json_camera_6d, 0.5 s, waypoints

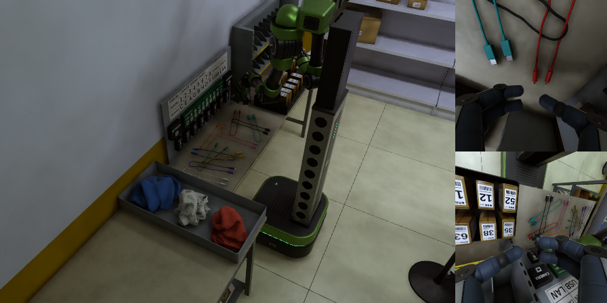R 315 -534 2362, -32 90 32, -20 26 -94, 22, tips 0 -20 130, 12 19 130, -12 19 130. L 87 -313 2467, 4 62 78, -100 -5 9, 22, tips 0 20 129, 12 -19 131, -12 -19 131. Base. Camera 1490, 1 -74 -67
{"right": {"position": [0.315, -0.534, 2.362], "rotation": [0.928, 0.361, -0.097, -0.201, 0.262, -0.944], "gripper": 0.022, "thumb": [0.000, -0.020, 0.130], "index": [0.012, 0.019, 0.130], "middle": [-0.012, 0.019, 0.130]}, "left": {"position": [0.087, -0.313, 2.467], "rotation": [-0.092, 0.783, -0.615, -0.995, -0.048, 0.087], "gripper": 0.022, "thumb": [0.000, 0.020, 0.129], "index": [0.012, -0.019, 0.131], "middle": [-0.012, -0.019, 0.131]}, "base": [0.000, 0.000, 0.000]}

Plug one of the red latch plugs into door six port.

{"right": {"position": [0.315, -0.533, 2.361], "rotation": [0.928, 0.360, -0.097, -0.201, 0.263, -0.944], "gripper": 0.022, "thumb": [0.000, -0.021, 0.130], "index": [0.012, 0.019, 0.130], "middle": [-0.012, 0.019, 0.130]}, "left": {"position": [0.085, -0.250, 2.516], "rotation": [-0.063, 0.752, -0.657, -0.997, -0.024, 0.068], "gripper": 0.022, "thumb": [0.000, 0.020, 0.129], "index": [0.012, -0.018, 0.130], "middle": [-0.012, -0.018, 0.130]}, "base": [0.000, 0.000, 0.000]}
